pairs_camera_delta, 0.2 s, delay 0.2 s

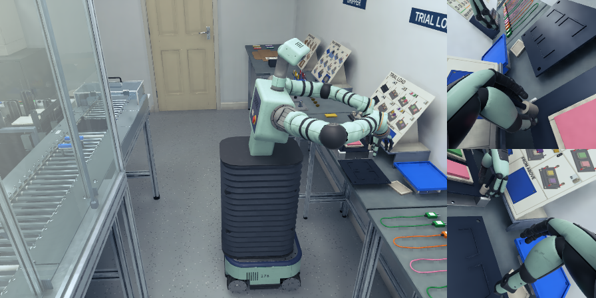R 690 12 1508, 2 88 47, 84 -27 47, 78, tips 13 -6 104, 18 85 105, 4 84 105. L 733 -20 1719, 3 89 45, -28 -43 86, 28, tips 13 -19 104, 17 -60 106, 3 -60 106. Base. Camera 877, -3 -88 -47

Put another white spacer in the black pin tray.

R: position x=+0 y=+0 z=+0 grip=-1 thumb thumb_x=+0 thumb_y=+0 thumb_z=+0 index index_x=+0 index_y=+0 index_z=+0 middle middle_x=+0 middle_y=+0 middle_z=+0 | L: position x=+0 y=-28 z=-15 grip=+1 thumb thumb_x=+0 thumb_y=+0 thumb_z=+0 index index_x=+0 index_y=+0 index_z=+0 middle middle_x=+0 middle_y=+1 middle_z=+0 | base forward=+0 left=+0 turn_left=+0.0
